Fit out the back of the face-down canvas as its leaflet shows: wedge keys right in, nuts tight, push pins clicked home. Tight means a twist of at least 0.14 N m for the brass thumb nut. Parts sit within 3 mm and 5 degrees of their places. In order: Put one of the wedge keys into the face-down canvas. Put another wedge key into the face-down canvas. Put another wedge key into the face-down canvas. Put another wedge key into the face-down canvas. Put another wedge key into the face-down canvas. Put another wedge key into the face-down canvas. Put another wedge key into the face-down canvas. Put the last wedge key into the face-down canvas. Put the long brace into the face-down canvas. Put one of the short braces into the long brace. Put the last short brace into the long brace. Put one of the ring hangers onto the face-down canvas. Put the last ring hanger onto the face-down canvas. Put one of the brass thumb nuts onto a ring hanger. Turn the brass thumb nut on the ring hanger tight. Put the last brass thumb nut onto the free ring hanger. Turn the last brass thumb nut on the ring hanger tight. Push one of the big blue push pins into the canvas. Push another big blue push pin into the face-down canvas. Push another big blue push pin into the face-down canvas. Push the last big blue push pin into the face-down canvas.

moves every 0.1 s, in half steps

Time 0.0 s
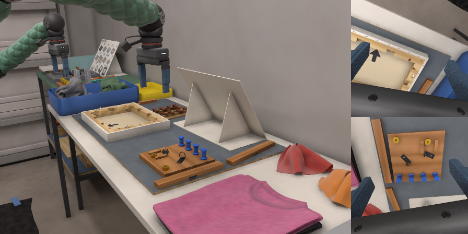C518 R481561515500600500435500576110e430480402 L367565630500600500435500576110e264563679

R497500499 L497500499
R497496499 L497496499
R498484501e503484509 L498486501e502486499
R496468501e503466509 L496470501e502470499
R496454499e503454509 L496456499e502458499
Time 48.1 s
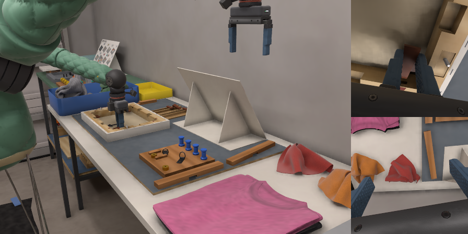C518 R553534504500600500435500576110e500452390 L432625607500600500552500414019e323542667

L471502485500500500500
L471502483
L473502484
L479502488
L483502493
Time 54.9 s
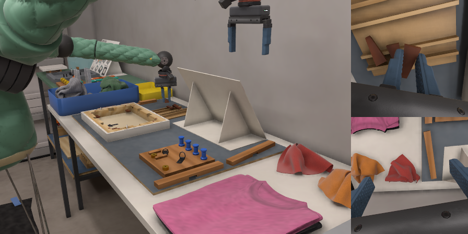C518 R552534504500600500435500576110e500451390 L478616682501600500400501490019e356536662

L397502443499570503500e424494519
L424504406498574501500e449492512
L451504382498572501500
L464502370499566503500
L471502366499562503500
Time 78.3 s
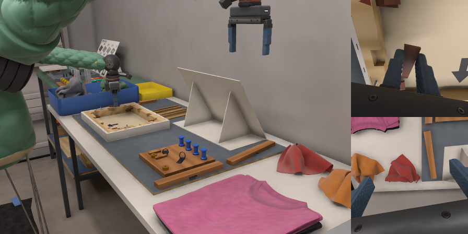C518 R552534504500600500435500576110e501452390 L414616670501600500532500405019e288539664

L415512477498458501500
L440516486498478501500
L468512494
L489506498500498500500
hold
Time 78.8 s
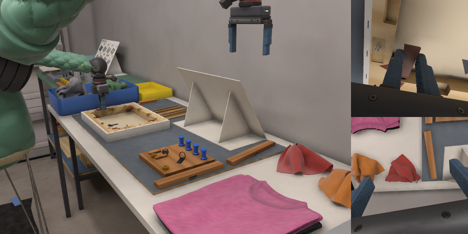C518 R553534503500600500435500576110e501452390 L401619666501600500551499414019e276538661

hold
L496516499500500500500
L494528500
L491530499
L490522497
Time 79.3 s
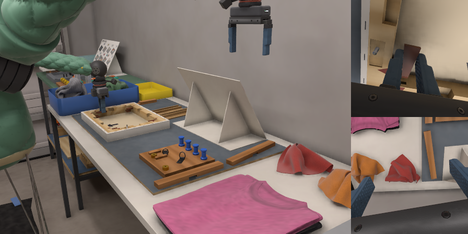C518 R552534504500600500435500576110e501452390 L400623666500600500551500414019e276539660

L487514494
L481508490
L474504488
L471502485
L471502485
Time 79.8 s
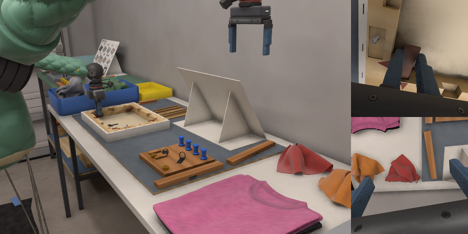C518 R553534504500600500435500576110e501452390 L395625663500600500551500414019e271539659

L474502486
L477502489
L484502491
L490502495
hold
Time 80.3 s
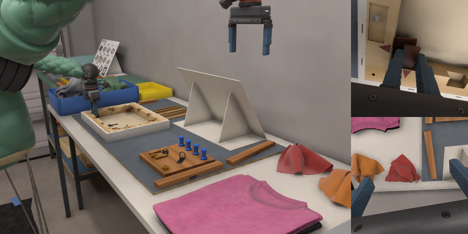C518 R553534503500600500435500576110e501452390 L391625661501600500551500414019e267538657

hold
hold
L496502499500500500515
L496502499500500500507
hold
hold
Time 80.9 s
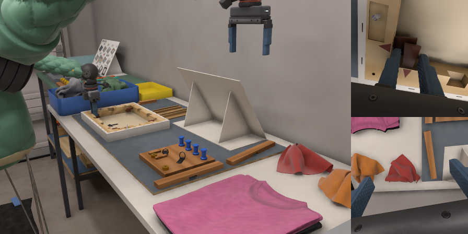C518 R552534504500600500435500576110e501452390 L391625660501600500551500414026e267538657

L498502501
hold
hold
hold
L496482501
L500460506500500500512
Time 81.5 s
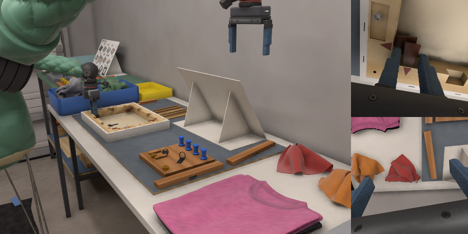C518 R553534504500600500435500576110e501452390 L391622661500600500551500414026e267538657

L517448534e533486514
L537450568e552490522
L553462594
L559478604
L561488612500502500500
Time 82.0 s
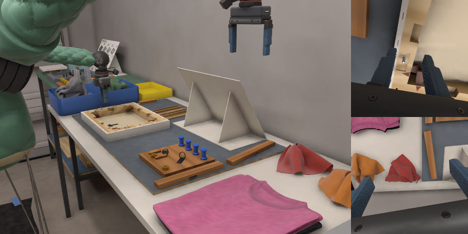C518 R553534504500600500435500576110e501452390 L403612682500600499551499414038e276536661

L559496613
L559502613
L559506611e607510521
L559514606
L551522596504502499500
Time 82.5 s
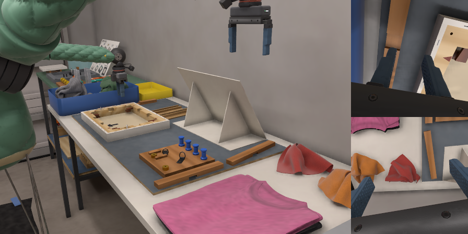C518 R553534504500600500435500576110e501452390 L418612708500600499551499414038e299538666

L539530573
L525532551
L511522526
L501510510
hold
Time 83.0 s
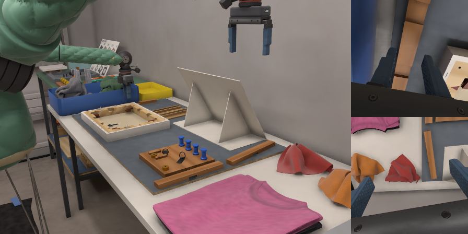C518 R552534504500600500435500576110e500452390 L424618720500600500550500413038e309541667

L497502499500500500500
hold
L498506501
L496524501
L496544501500498500500
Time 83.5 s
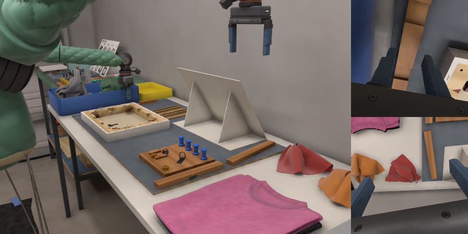C518 R553534503500600500435500576110e500452390 L424621720500600500550500413038e310542667

L496554501
L496552501
L497536499
L497516499
hold
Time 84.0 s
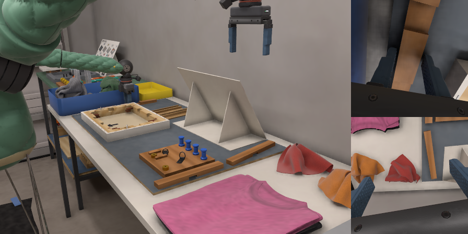C518 R553534504500600500435500576110e500452390 L424630720500600500551500414038e312546666

hold
L498502501500500500462
hold
hold
hold
hold
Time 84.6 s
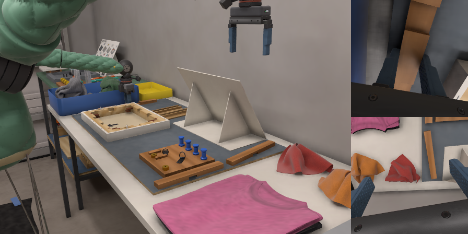C518 R553534504500600500435500576110e500452390 L425630720500600500551500414030e312546666

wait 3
L496488501
L497470499
L499444490500494500500
L498430477500486500500e506474504
L500440447500470500500e497476503
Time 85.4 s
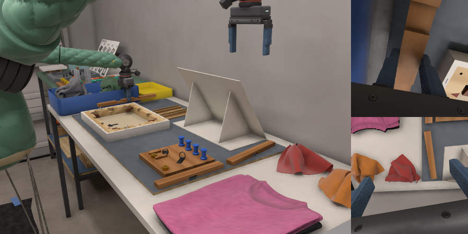C518 R553534504500600500435500576110e500452390 L424620718500600500555500416030e309542667

L504466416500454500500e489488500
L503486401500440500500e496502499
L504494399497432499500e500502500
L504500388497430499500e502506499
L504502382498430501500
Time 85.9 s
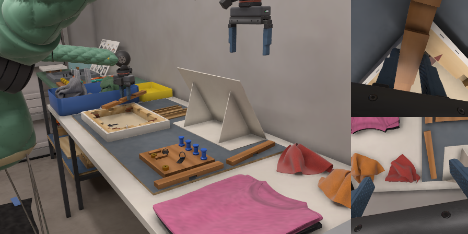C518 R553534504500600500435500576110e501452390 L426614692500600500590500457030e302540666

L506502379498430501500
L506502381498430501500
L505502383498428501500
L504504388498428501500
L504506403499436498500e530512502
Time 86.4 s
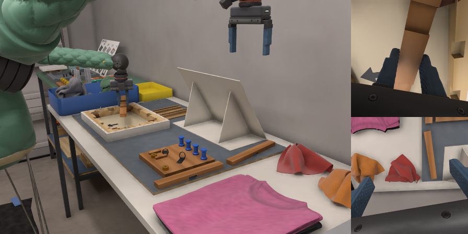C518 R553534503500600500435500576110e501452390 L428615661500600500598500521030e301543666

L503508414499442498500
L502510429498458501500
L501514444498476501500
L500510470
L497504491
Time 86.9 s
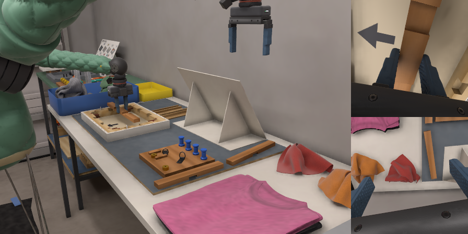C518 R553534504500600500435500576110e501452390 L429617645500600500586500551030e304545666

L496500499500498500500
hold
hold
L494504500496502508500
L492508501493500517500
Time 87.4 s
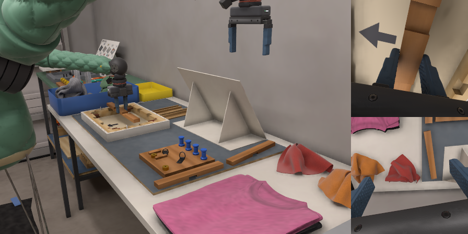C518 R552534503500600500435500576110e501452390 L429617644498600499586502552030e305546666

L494512500495500517500
L497514499497500510500
L497510499
L499504496
L499500496
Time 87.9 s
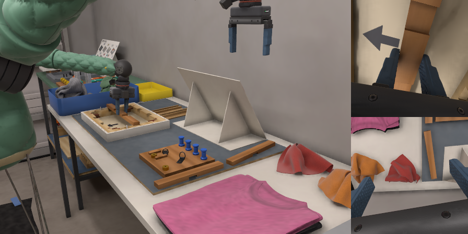C518 R553534504500600500435500576110e500452390 L428620644490599496585511552030e309547666

L501500496
L499502498499500498500
L499506498
L499508498497500497500
L499506498
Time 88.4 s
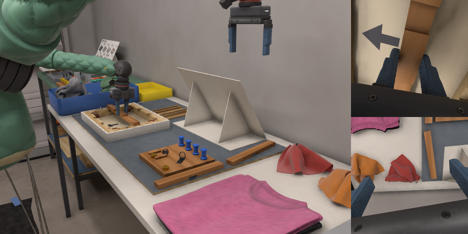C518 R553534504500600500435500576110e501452390 L429620644491599495585510551030e308547666

L500504500497500499500
L503502501
L505502502
L505502502501498497500
L503504501507500489500
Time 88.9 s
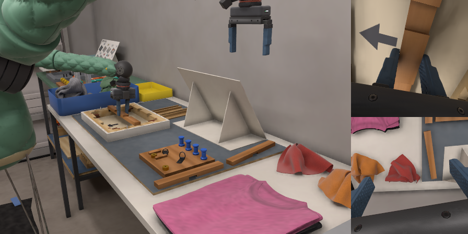C518 R553534504500600500435500576110e501452390 L430621644491599494585510551030e309548666

L500508500510500481500
L496514499507500485500
L496518499
L496518501502500499500
L496514501
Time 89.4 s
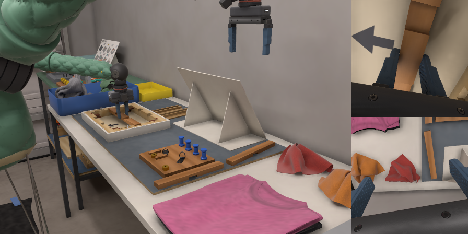C518 R552534503500600500435500576110e501452390 L430624644500600500586500552030e305549665

L496508499
hold
hold
L498500501
hold
hold
